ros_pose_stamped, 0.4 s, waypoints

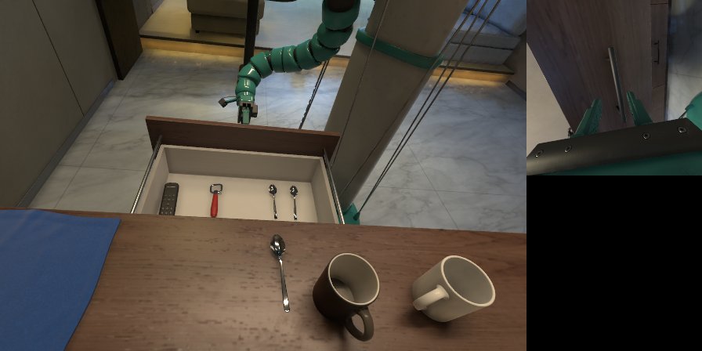R 338 -230 117, 63 68 -37, -23 -29 -93, 45. Camera 877 277 704, -55 -40 -73, -69 72 12
pose: {position: {x: 0.3380, y: -0.2296, z: 0.1174}, orientation: {x: -0.775, y: 0.291, z: -0.212, w: 0.519}}
gripper: {position: 0.0448}

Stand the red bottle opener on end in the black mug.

pose: {position: {x: 0.3852, y: -0.2282, z: 0.2320}, orientation: {x: -0.878, y: 0.117, z: -0.198, w: 0.420}}
